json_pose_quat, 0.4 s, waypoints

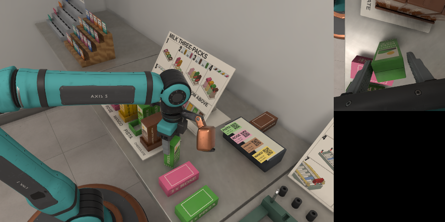R 386 -112 100, 0 0 -100, 88 47 0, 65. Base. Camera 80 -555 694, 42 64 -64, 84 -54 0
{"arm": {"position": [0.386, -0.112, 0.100], "rotation": [0.001, 0.515, 0.857, 0.000], "gripper": 0.065}, "base": [0.000, 0.000, 0.000]}

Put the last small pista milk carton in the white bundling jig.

{"arm": {"rotation": [0.002, 0.517, 0.856, 0.000], "gripper": 0.055}}
